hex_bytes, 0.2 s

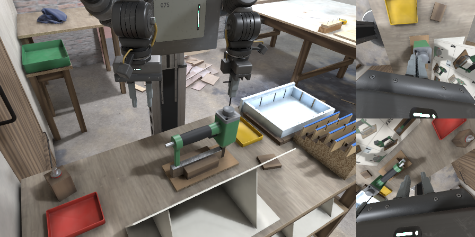R -93 359 532, 0 100 0, -100 0 -6, 28. L 176 412 667, 0 100 0, 18 0 -98, 3. Base. Camera 687, 0 61 79, 100 -1 0

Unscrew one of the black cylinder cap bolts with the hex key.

800800800800800800BE78088117FD7FA802DADFFF800800800
